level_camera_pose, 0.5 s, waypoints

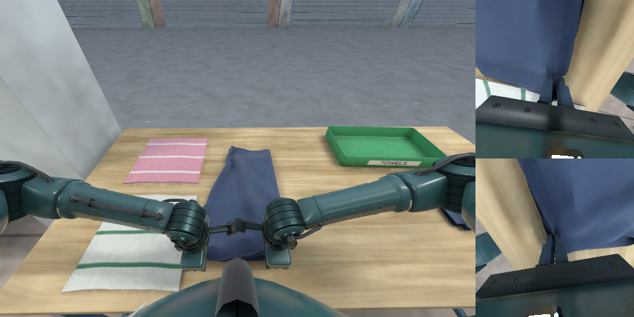R 85 523 206, -1 99 10, 0 -10 99, 4. L -92 523 204, 1 99 13, -1 13 -99, 10. Base. Head 0 42. Camera 1346, 0 67 74, 100 0 0
R521631302499599510500490599004 L477631301501599513499513401010 B500500500 E500500

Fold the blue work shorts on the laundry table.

R521621312499600510501490600006 L477621311500599513500513401006
